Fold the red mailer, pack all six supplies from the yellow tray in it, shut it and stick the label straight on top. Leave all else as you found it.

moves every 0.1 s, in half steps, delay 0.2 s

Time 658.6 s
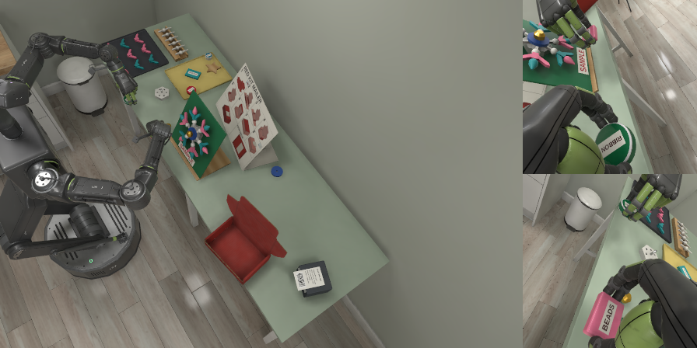C562 R415865479500600500453500588050t515515624i523580625m507580625r490542556l478542551e417813384 L376866533500600499433500574048t516486624i524424625m506421625r490457556l478458551e288819562

B497436500
B498434500
B498432499
B497431499
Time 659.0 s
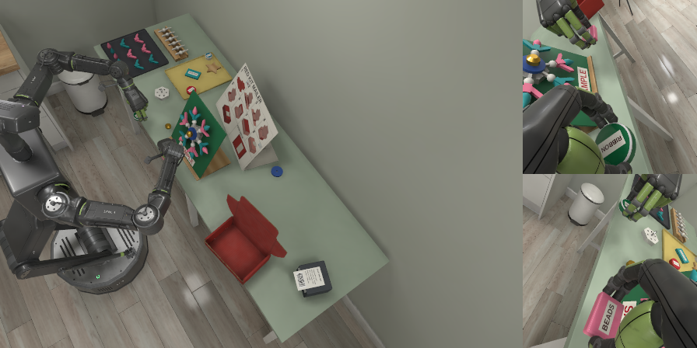C562 R430865456500600500453500588050t515515624i524580626m506580625r490543556l478542551e432813362 L391865510500600500433500575048t516486624i524424625m506421625r490457556l478458551e303819540

B497431499
B498431499
B498432499
B498433500
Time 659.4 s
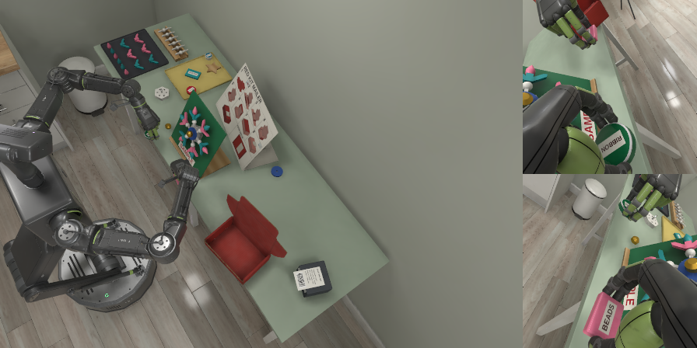C562 R447865431500600500453500589050t515515624i524580626m506580625r490543556l478542551e448813337 L408865485500600500433500575048t516486624i524424625m506421625r490457556l478458551e320819515

B498434500
B497435500
B497438499
B498441499
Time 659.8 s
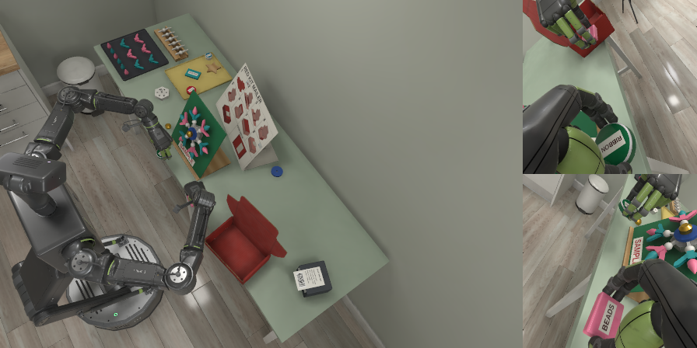C562 R463865406500600500454500589050t515515624i524580626m506580625r490543556l478542551e465813312 L425865461500600500434500575048t516486624i524424625m506421625r490457556l478458551e337819491

B498444499
B498448500
B498452500
B499456500
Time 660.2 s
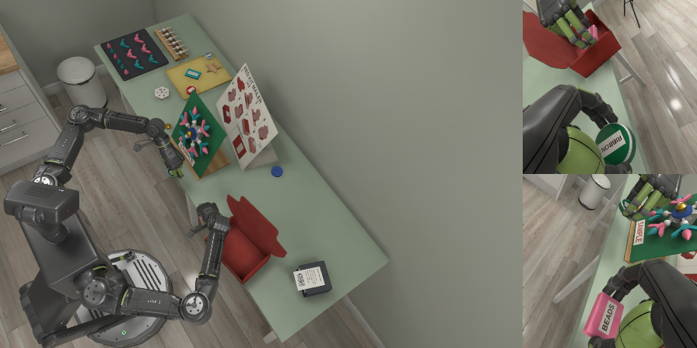C562 R478865384500600501454499589050t515515624i524580626m506580625r490543556l478542551e479813290 L439865438500600500434500575048t516486624i524424625m506421625r490457556l478458551e351819469

B499461499
Lt500485498 B499466499
B499471500
B499476500
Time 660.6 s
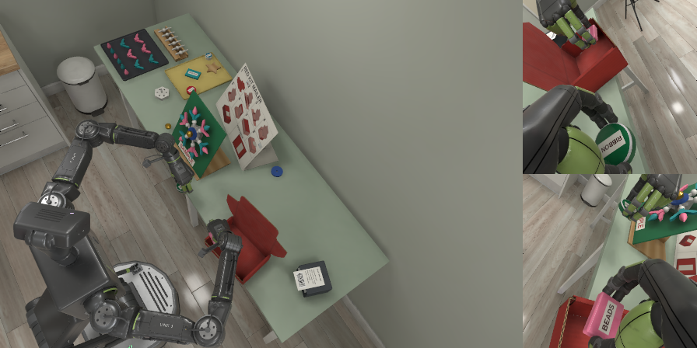C562 R488865367500600501454499589050t515515624i524580626m506580625r490543556l478542551e489813274 L450865422500600500434500575048t516486624i524424625m506421625r490457556l478458551e362819453

B499481500
B499487500
B500493500
B501495500
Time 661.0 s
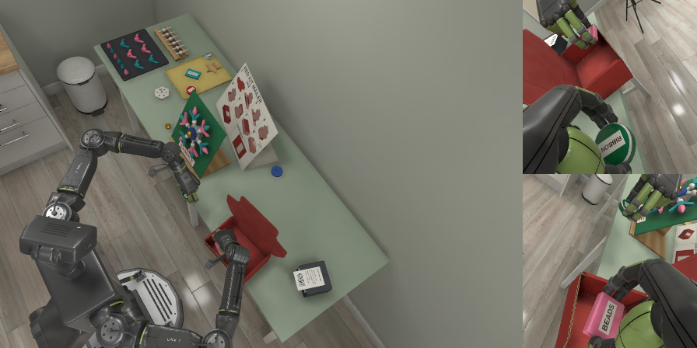C562 R494865358500600501454499589050t515515624i524580626m506580625r490543556l478542551e495813264 L456865413500600500434500575048t515486624i524424625m506421625r490457556l478458551e368819444

B504488500
B507474500
B511461500
B514452500
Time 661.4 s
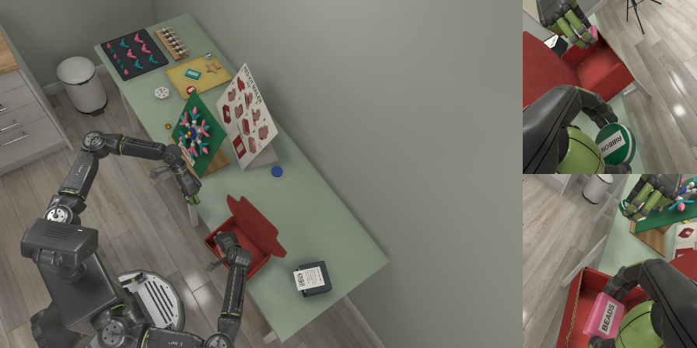C562 R496865356500600500454500589050t515515624i524580626m506580625r490543556l478542551e498813262 L458865411500600499434501575048t515486624i524424625m506421625r490457556l478458551e371819441

R507500490501500502500 B514449499
B513453500
B511464500
B507478500
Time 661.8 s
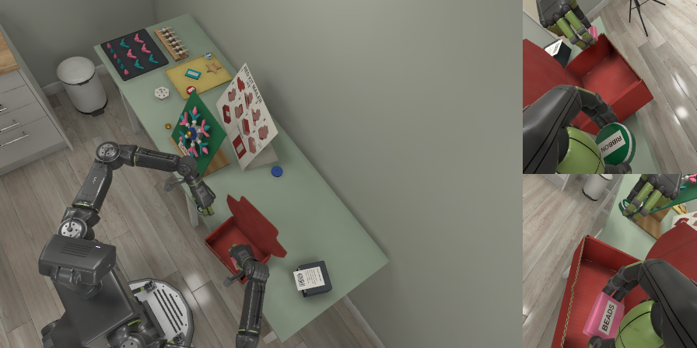C562 R513866342500600501454499589050t515515624i524580626m506580625r490543556l478542551e513813249 L475865397499600500434500575048t515486624i524424625m506421625r490457556l478458551e387819428

hold
hold
hold
hold
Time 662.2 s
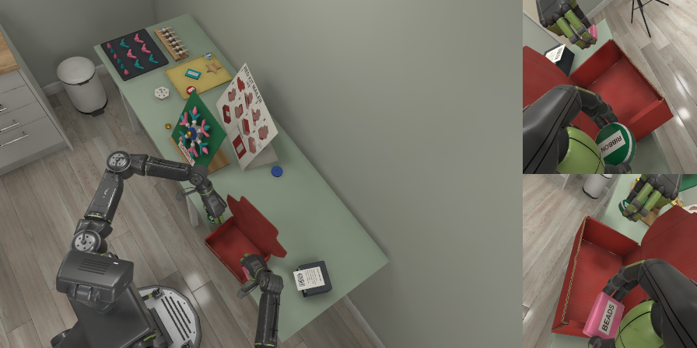C562 R522866336499600501454499589050t515515624i524580626m506580625r490543556l478542551e522813242 L484865390499600500434500575048t515486624i524424625m506421625r490457556l478458551e394819421

hold
hold
hold
hold
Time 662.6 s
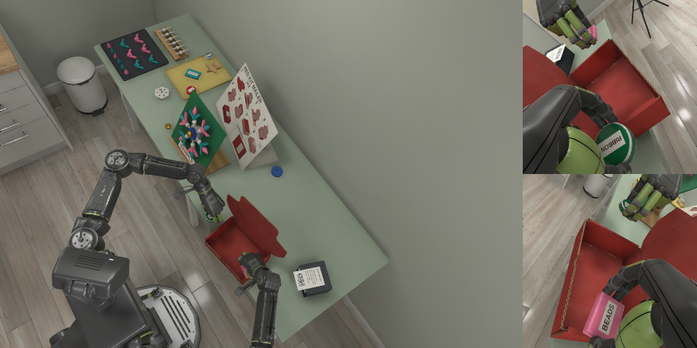C562 R521865336500600500454500589050t515515624i524580626m506580625r490543556l478542551e522813242 L482865391500600499434500575048t515486624i524424625m506421625r490457556l478458551e395819421

hold
hold
R494504509500494500500
R488512521500486500500
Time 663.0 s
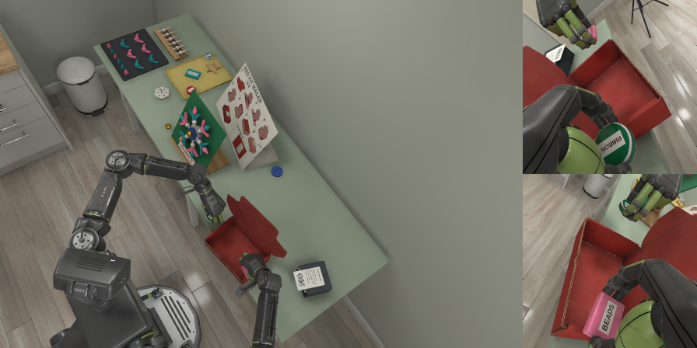C562 R521865336500600500454500589050t515515624i524580626m506580625r490543556l478542551e522813242 L483865391500600500434500575048t515486624i524424625m506421625r490457556l478458551e395819421

R480518534500478500500
R476520542500472500500
R476526539500472500500
R480532531502478499500
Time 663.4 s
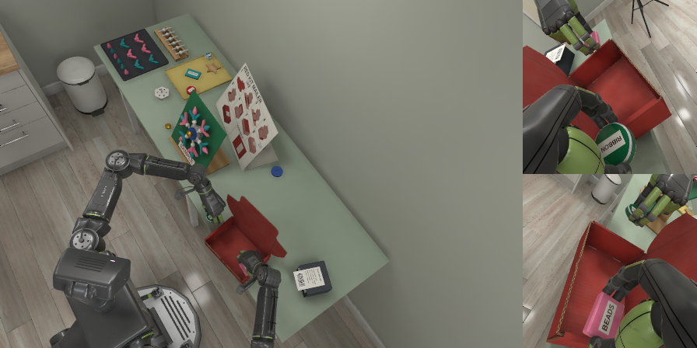C562 R519868341500600500446500584050t515515624i524580626m506580625r490543556l478542551e523815248 L483865391500600500434500575048t515486624i524424625m506421625r490457556l478458551e395819421

R487538519502488499500
R492546506500494500500e499520520
R493548500500496500500e499518513
R493544500502496499500
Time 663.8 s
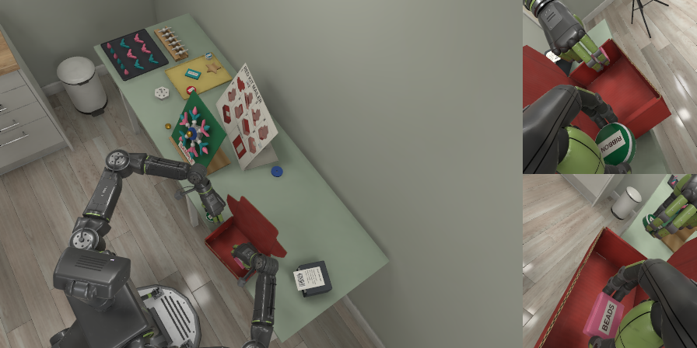C562 R515875348500600500433500574050t515515624i524580626m506580625r490543556l478542551e523820258 L483866391500600499434500575048t515486624i524424625m506421625r490457556l478458551e395819421

R493540500
R494532499
R496526498
R497522500
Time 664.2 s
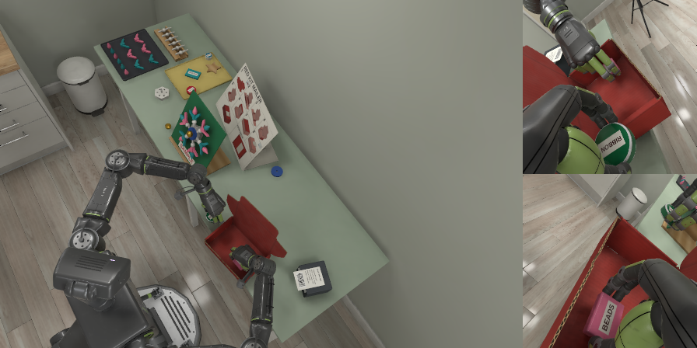C562 R513885348500600500431500572050t515515624i524580626m506580625r490543556l478542551e523824260 L483865391500600500434500575048t515486624i524424625m506421625r490457556l478458551e395819421

R499520498
R499518498
R499514498
R497510500
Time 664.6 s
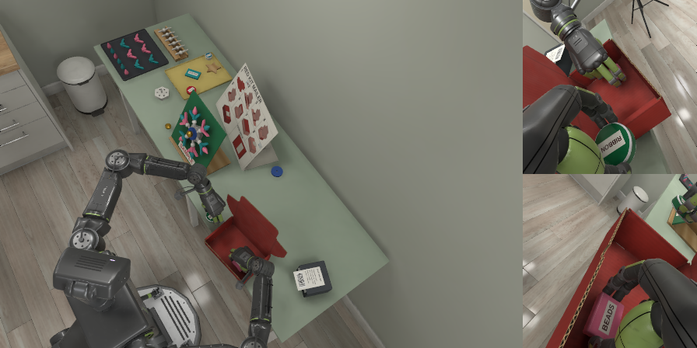C562 R513891349500600500431500572050t515515624i524580626m506580625r490543556l478542551e523828260 L483865391500600500434500575048t515486624i524424625m506421625r490457556l478458551e395819421

hold
hold
hold
hold
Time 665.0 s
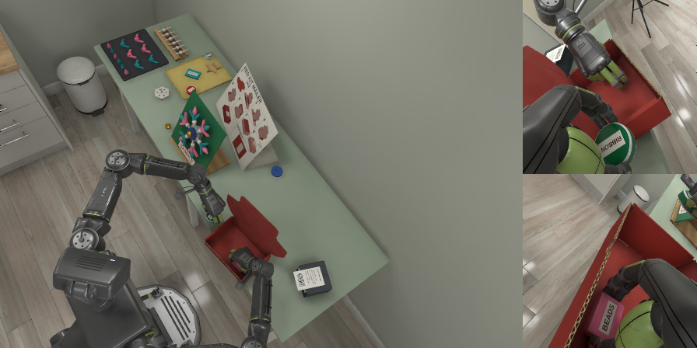C562 R513894349500600501431500572050t515515624i524580626m506580625r490543556l478542551e523829261 L483865391500600500434500575048t515486624i524424625m506421625r490457556l478458551e395819421

hold
R501500494
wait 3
Rt500507499i499496499m500496499
Rt500499500i500499500m500499500
Rt500498500i500502500m500502500
Rt500496500i500504500m500504500
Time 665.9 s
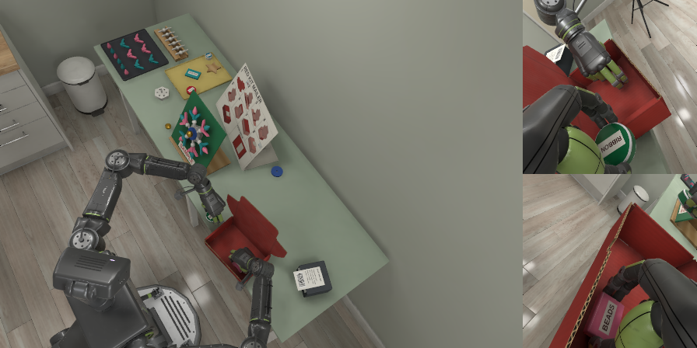C562 R513894348500600501431500572051t515514624i523580625m506580625r490543556l478542551e523829260 L483865391500600499434500575048t515486624i524424625m506421625r490457556l478458551e395819421

Rt500494500i500507500m500507500r500499502l500499501
Ri500505500m500505500r500497503l500499504 Lt502485498
Rt500497500i500502500m500502500r500498506l500499503
Rr500499504l501499505
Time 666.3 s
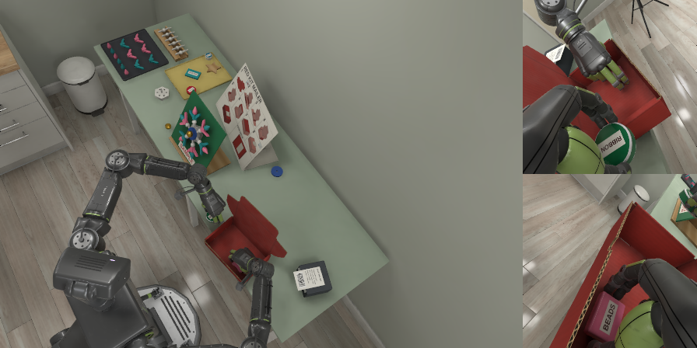C562 R513894348500600500431500572062t515509624i524586626m506586625r490542557l478541552e523829260 L483865391500600500434500575048t515486624i524424625m506421625r490457556l478458551e395819421

hold
Rr500500502l501499504
Rr500500502
Rr500500502
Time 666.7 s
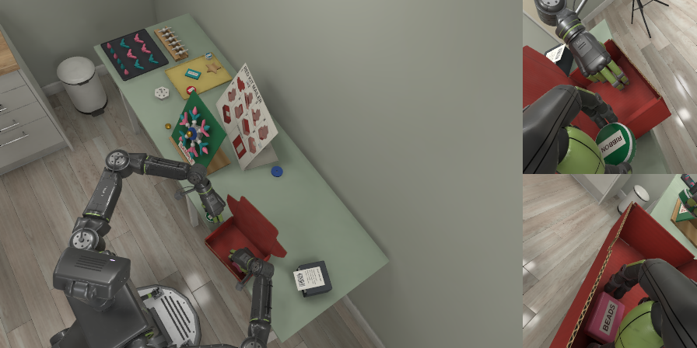C562 R513894348500600500431500572065t515507624i524586626m506586625r490540562l479539558e523829260 L483865391500600500434500575048t516486624i524424625m506422625r490457556l478458551e395819421

Rr500500502l500500501
R498494497r500500502 L499498496
R498484497r500500502 L501498494500498500500
R498472497e502482503 L501498492500496500500
R496460498 L502498489500494500500
R497454500 L504498488500494500500
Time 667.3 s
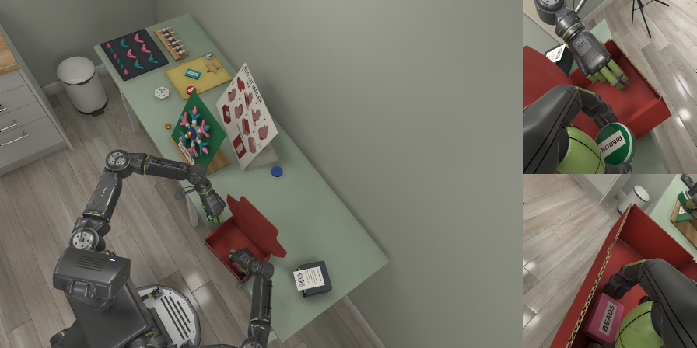C562 R513893348500600501431500572065t515507624i524586626m506586625r490540565l479539560e523829260 L483865391500600499433500575048t516486624i524424625m506422625r490457556l478458551e395819421

R497452502 L505496487502494499500
R500454500 L506498484502494499500
R502450496 L508500480500494500500
R504448492 L514504471
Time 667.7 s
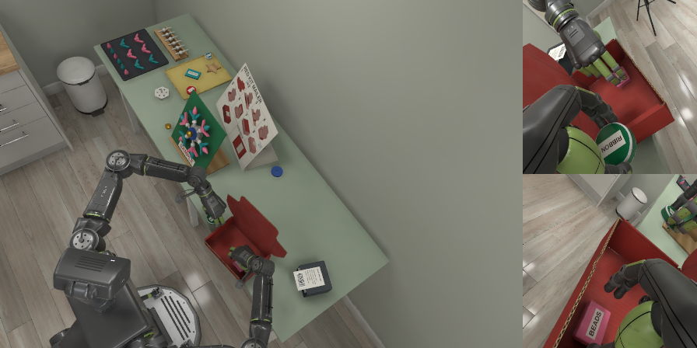C562 R513884348500600501431500572065t515507624i524586626m506586625r490540566l479539560e523824259 L484866388500600500430500572048t516486624i524424625m506422625r490457556l478458551e395819421

R506450488500504500500e500472490 L523508459t500485498i499507500
R512456479500510500500 L527512449500502500500
R517468466500520500500 L531512446
R522478455498526501500 L528516446500502500500
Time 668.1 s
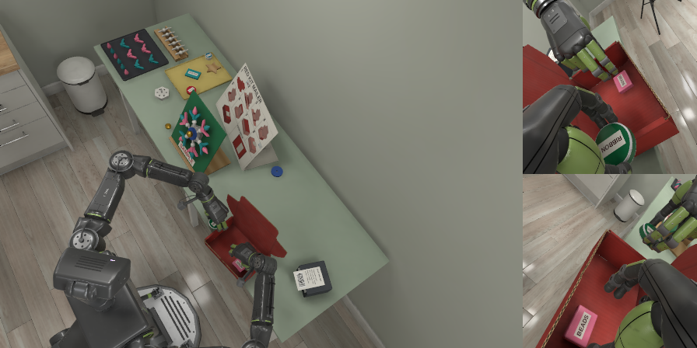C562 R514873347500600501432500573065t515507624i524586626m506586625r490540566l479539560e523819258 L487867383499600500428500570048t516486624i523424625m506422625r490457556l478458551e399819420

R525478453500528500500 L527516449502504499500
R523480459500526500500 L523524459
R517484468500520500500e498496480 L515534477e525512490
R509490481500512500500e495490479 L508542487e515514494
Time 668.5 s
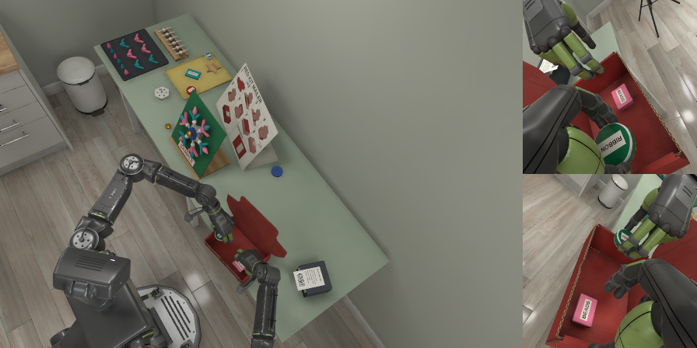C562 R519868339500600500445500584065t515507624i524586626m506586625r490540566l479539560e523815246 L494870371499600500430500571048t515486624i523424626m506421625r490457556l478458551e409820418

R501494492 L505544489
L504542492
R497498500 L503542493
L502534496
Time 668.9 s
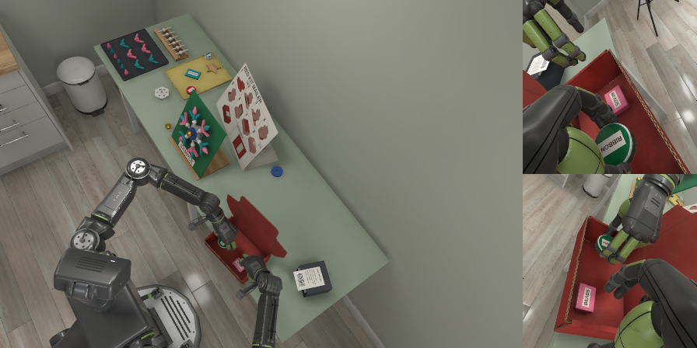C562 R521866334500600501454499589065t515507624i524586626m506586625r490540566l479539560e522813240 L497879367499600500430499572048t515486624i523424626m506421625r490457556l478458551e413823416

L502524499
L499518498
L496516498
L499516498
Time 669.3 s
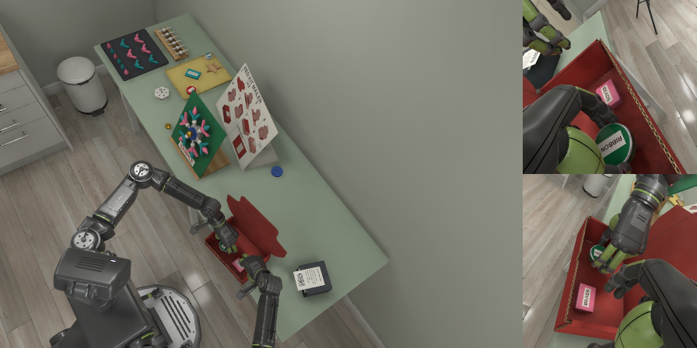C562 R521866334500600500454500589065t515507624i524586626m506586625r490540566l479539560e522813240 L498887367500600500430500572048t515486624i523424626m506421625r490457556l478458551e414827415

L499518498
L497516500
L497512502
hold
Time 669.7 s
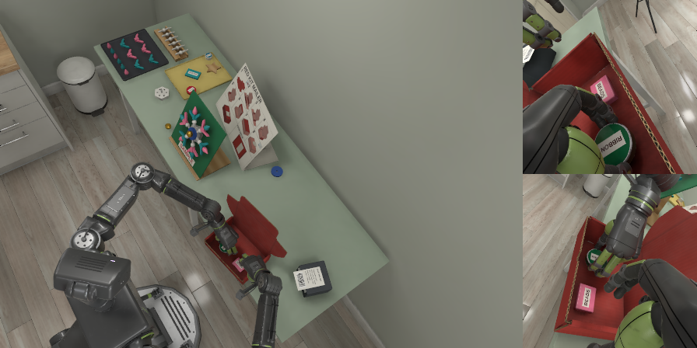C562 R521866334500600500454500589065t515507624i524586626m506586625r490540566l479539560e522813240 L498891366500600500430500572048t515486624i523424626m506421625r490457556l478458551e415829415

L498500501
hold
hold
hold
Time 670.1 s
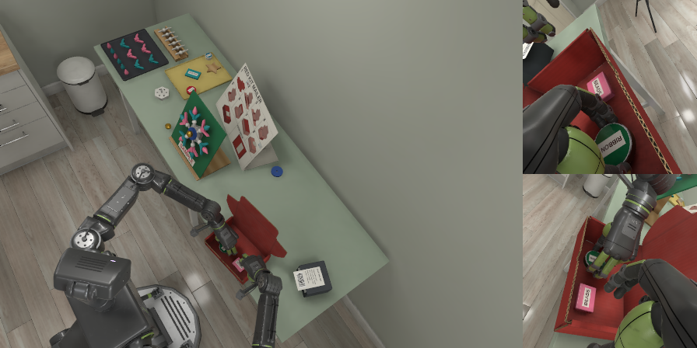C562 R521866334500600500454500589065t515507624i524586626m506586625r490540566l479539560e522813240 L498893367500600500430500572048t515486624i523424626m506421625r490457556l478458551e415830415

hold
hold
R498496501 L497498500
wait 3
Lt500492499i500504499m500504499
Lt499500500i500501500m500501500
Lt500502500i500498500m500498500
Lt500504500i500495500m500496500
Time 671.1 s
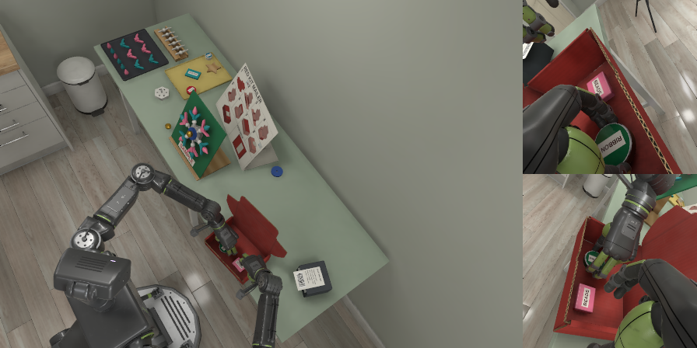C562 R521865335500600500454500589065t515507624i524586626m506586625r490540566l479539560e522813241 L498893367500600500430500572049t515486624i524424626m506421625r490457556l478458551e415830415

Lt500507500i500488500m500491500r500501502l500501501
Lt500506500i500491499m500494500r500502504l501502505
Lt500502500m500497500r500501503l500501503
Li500500499r500501506l501501505
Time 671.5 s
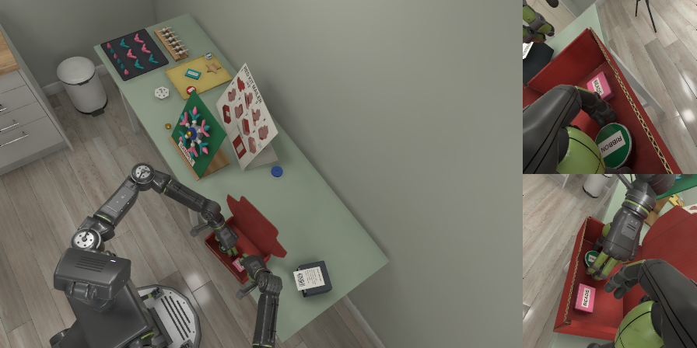C562 R521865335500600500454500589065t515507624i524586626m506586625r490540566l479539560e522813241 L498893367500600500430500572062t515492624i524415626m506415625r490458557l478459552e415830415

Li500501500l501501504
Lr500501505
Lr500500502l500500502
Lr500500502l500500501
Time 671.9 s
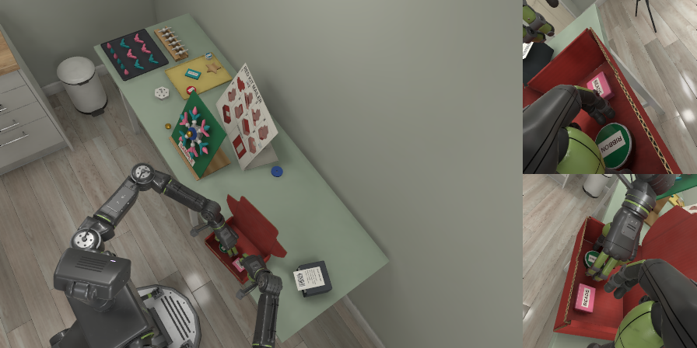C562 R521865335500600500454500589065t515507624i524586626m506586625r490540566l479539560e522813241 L498893367500600500430500572064t515493624i524414625m506413625r490459564l479461558e415830415

hold
L499494498
L499486498
L499472498e503482500
L497462500e501476502
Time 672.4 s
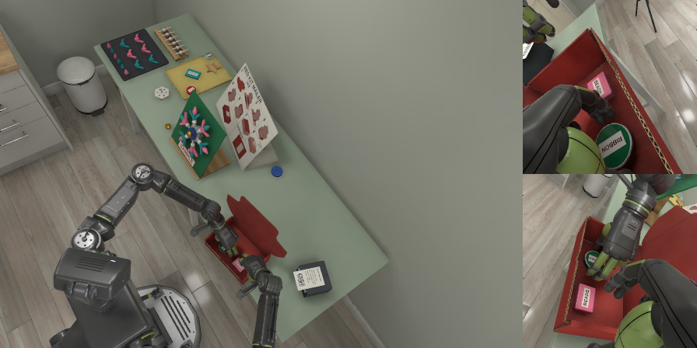C562 R521865335500600500454500589065t515507624i524586626m506586625r490540566l479539560e522813241 L498893367500600500430500572064t515493624i524414625m506413625r490460566l479461559e415830415

L496456498
L498454497
L497452500t500501500i500498500m500499500
L495450503
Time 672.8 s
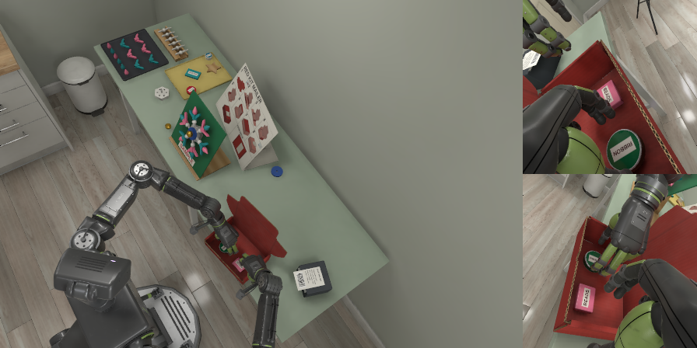C562 R521865335500600500454500589065t515507624i524586626m506586625r490540566l479539560e522813241 L498885366500600500430500572064t515493624i524414625m506413625r490460566l479461559e414826415

L490450510t500503500i500497500m500497500
L486454515
L480462524500502500500t500503500i500497500m500497500e477482509
L473472539i500498500e469488512
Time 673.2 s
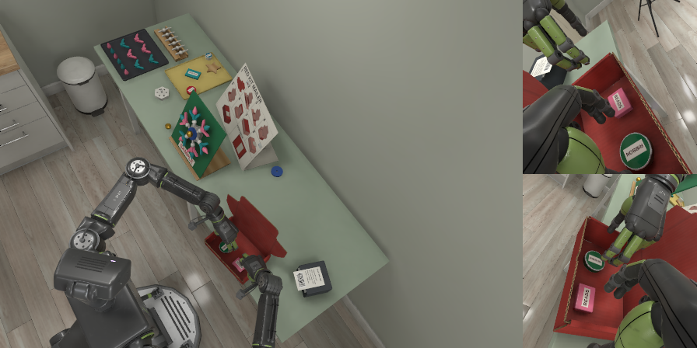C562 R522865335500600500454500589065t515507624i524586626m506586625r490540566l479539560e522813241 L497874368500600500430500572068t515495624i524411625m506411625r490460566l479461559e413822416

L469480549500504500500t500503500i500498500m500497500e463498514
L467482553m500498500e460502513
L467482553498504501500t500503500i500497500m500497500e464500511
L464484550498504501500i500498500
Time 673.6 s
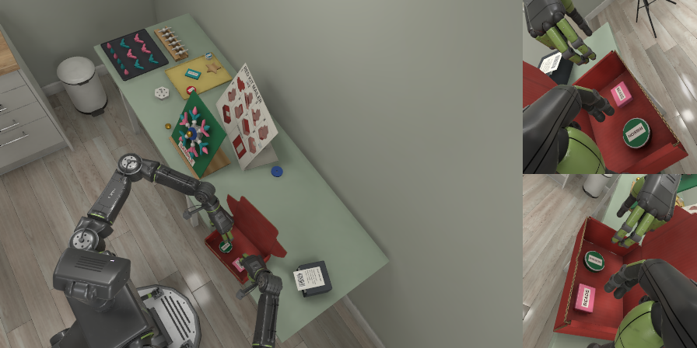C562 R521865335500600501454499589065t515507624i524586626m506586625r490540566l479539560e522813241 L491869376500600500432500573074t515498624i524409625m506408625r490460566l479461559e406819419

L470482544500504500500t500502500i500498500
L474488533
L483490522
hold
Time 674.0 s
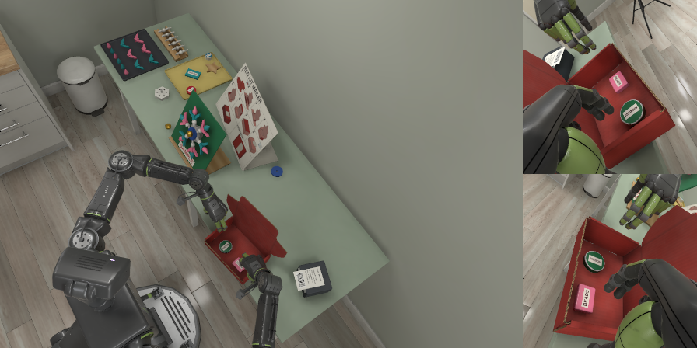C562 R521865335500600500454500589065t515507624i524586626m506586625r490540566l479539560e522812241 L484866387500600499434500575079t515500624i524406625m506406625r490460566l479461559e398819421

hold
hold
hold
B500501500
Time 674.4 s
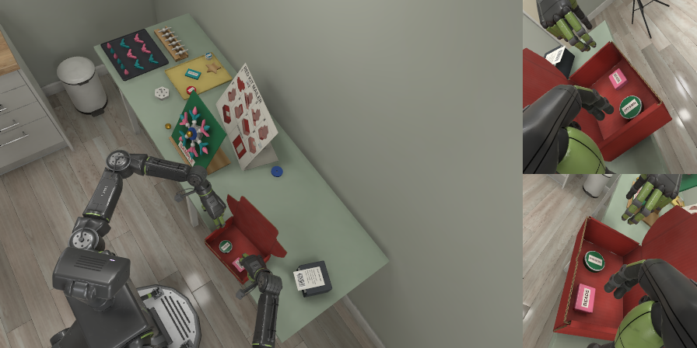C562 R521865335500600500454500589065t515507624i524586626m506586625r490540566l479539560e522812241 L483865389500600500434500575080t515501624i524406625m506406625r490460566l479461559e395819421

B498508500
L497498500 B495522500
B492536500
B489546500
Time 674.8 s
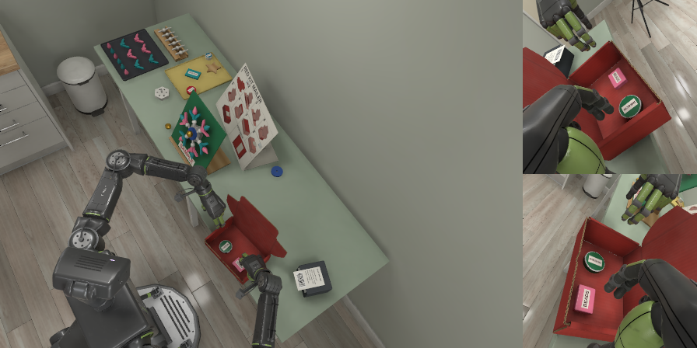C562 R521866335500600501454499589065t515507624i524586626m506586625r490540566l479539560e521812242 L482865390499600500434500575080t515501624i524406625m506406625r490460566l479461559e395819422

B488550500
B489547500
B491538500
B494524500
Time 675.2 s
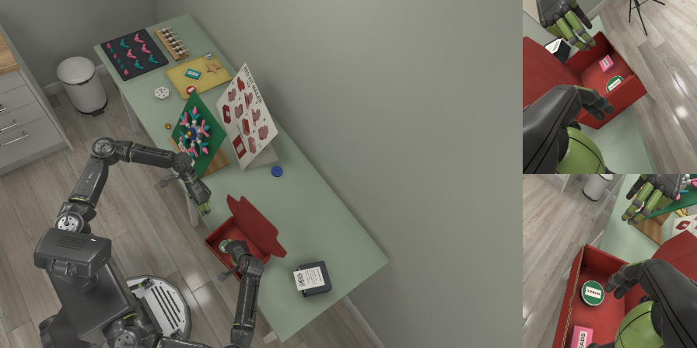C562 R503865351500600500454500589065t515507624i524586626m506586625r490540566l479539560e507812254 L465865405500600499434501575080t515501624i524406625m506406625r490460566l479461559e380820435

B498510500
B500503500
B501506500
B501513500
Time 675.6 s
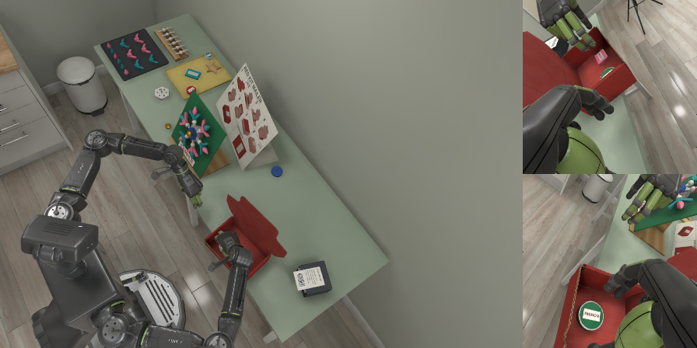C562 R497865356500600500454500589065t515507624i524586626m506586625r490540566l479539560e498813262 L459865410500600499434500575080t515501624i524406625m506406625r490460566l479461559e372819442

B500520500
B500526500
B500530500
B501535499
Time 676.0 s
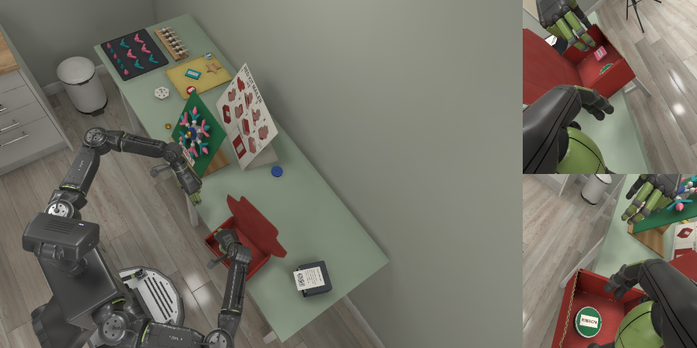C562 R494866361500600501454499589065t515507624i524586626m506586625r490540566l479539560e495812266 L456865415500600500434500575080t515501624i524406625m506406625r490460566l479461559e369819447

B501539499
B501543499
B501547499
B501552499
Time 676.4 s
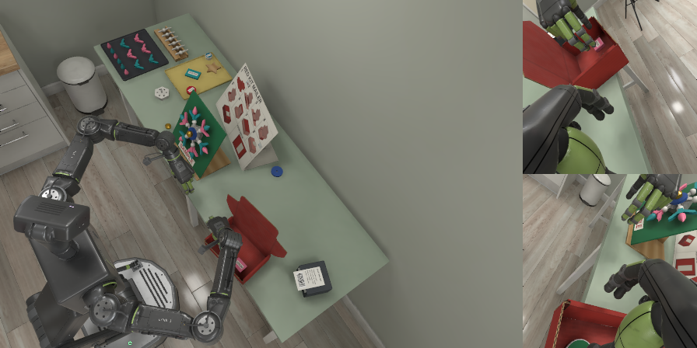C562 R486866374500600501454499589065t515507624i524586626m506586625r490540566l479539560e487812278 L448865428500600500434500575080t515501624i524406625m506406625r490460566l479461559e361819459

B501556499
B501558499
B501561499
B501563499
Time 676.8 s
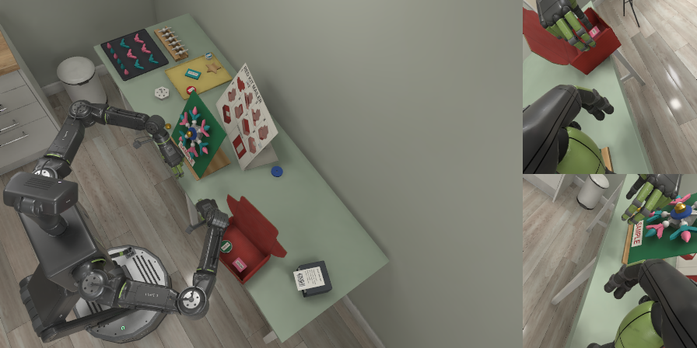C562 R473865393500600500455500589065t515507624i524586626m506586625r490540566l479539560e474812296 L435865447500600500434500575080t515501624i524406625m506406625r490460566l479461559e349819477

B501564499
B502566499
B502567499
B501568499
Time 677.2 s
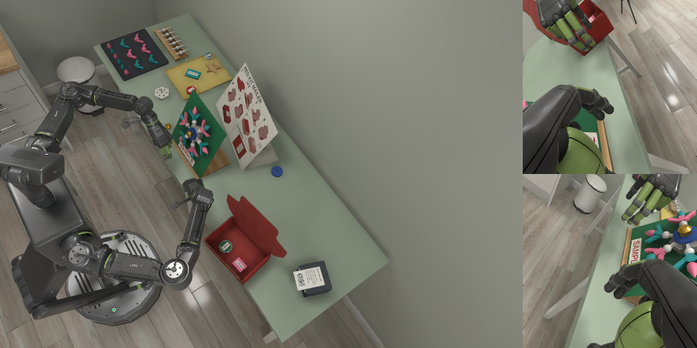C562 R458865415500600500455500589065t515507624i524586626m506586625r490540566l479539560e459812318 L420865470500600500434500575080t515501624i524406625m506406625r490460566l479461559e334819500

B501568499
B502567498
B502566498
B501565499
